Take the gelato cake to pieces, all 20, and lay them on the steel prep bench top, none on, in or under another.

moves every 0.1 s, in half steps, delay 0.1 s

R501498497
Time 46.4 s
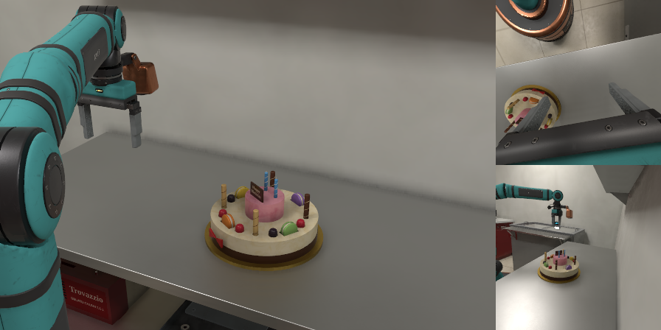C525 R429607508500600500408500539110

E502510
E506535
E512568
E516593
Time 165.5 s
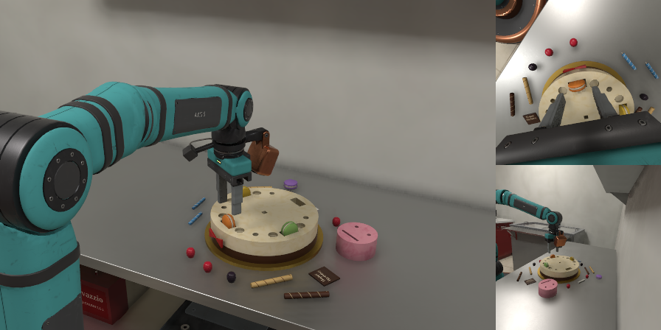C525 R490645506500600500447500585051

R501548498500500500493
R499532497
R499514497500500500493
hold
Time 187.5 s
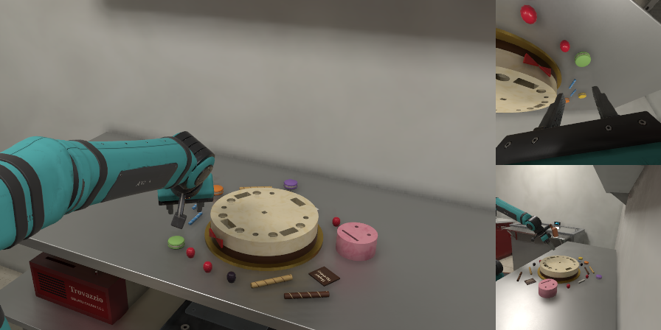C525 R468643506492582557401500487051

R559432492466532496540
R563436491466532500540
R564440492466532502540
R566442491464532504529
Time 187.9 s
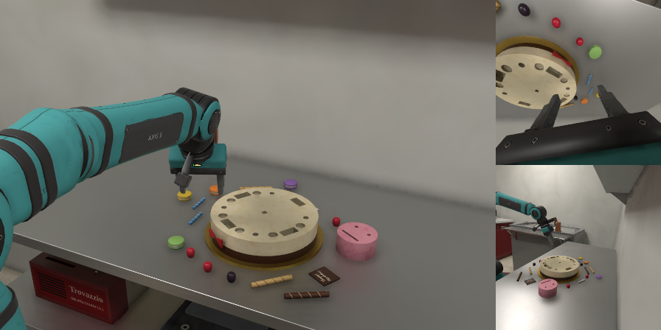C525 R477632505502591542400500504080

R566444492464530505500
R566446493465530507500
R568446493467530508500
R568438492467530510500
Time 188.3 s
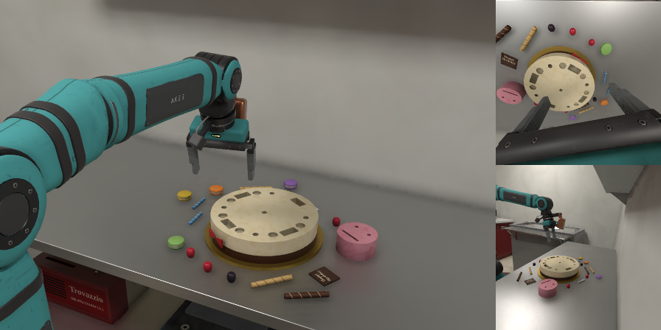C525 R489622504505598521403500524109

R565432493470528511500
R551432495477520508500
R533438497487510505500
R516458497
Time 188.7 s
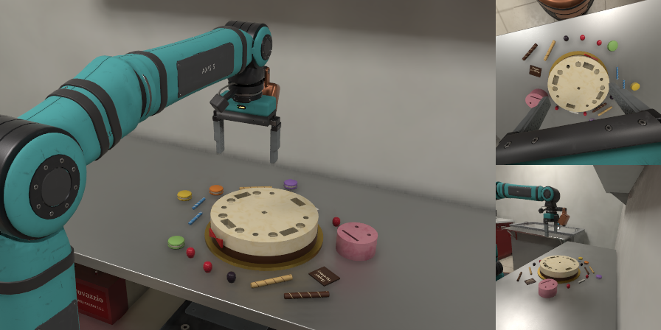C525 R501610503501600502408500540109

hold
hold
hold
hold
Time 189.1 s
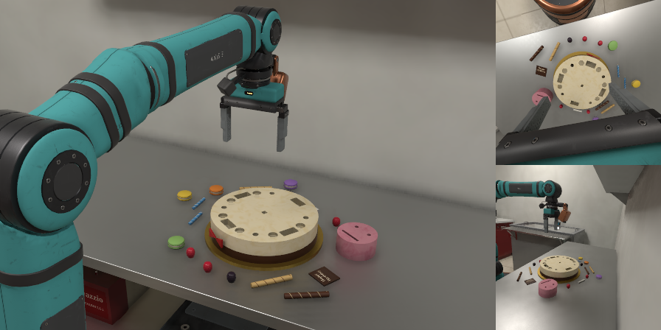C525 R503605503500600500409500541109

hold
hold
hold
hold
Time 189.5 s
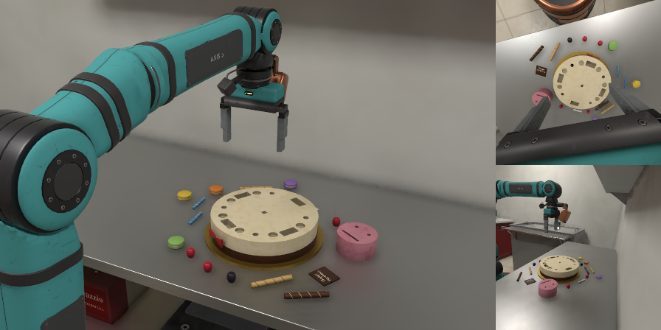C525 R503606503500600500409500541109

hold
hold
hold
hold
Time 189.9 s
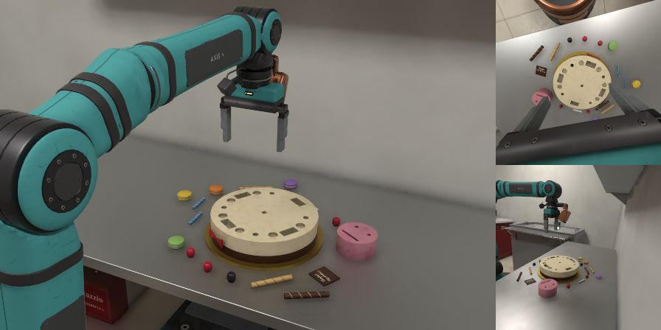C525 R503606503500600500409500541109

done
